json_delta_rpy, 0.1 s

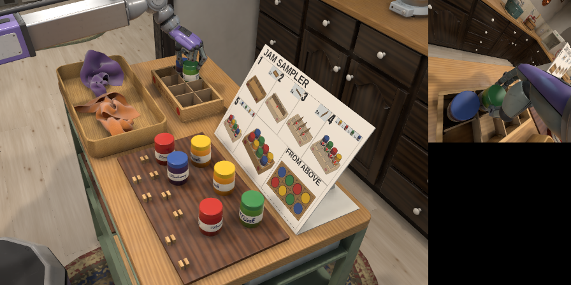R 835 -254 105, 0 0 -100, 50 -87 0, 44, tips 15 15 122, 25 74 123, 6 74 123, -8 28 64, -17 31 57. Base. Camera 14 -1176 769, 55 55 -63, 71 -70 2

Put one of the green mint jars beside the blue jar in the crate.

{"arm": {"position": {"x": 0.2, "y": 0.3, "z": -5.9}, "grip": 0.31}}
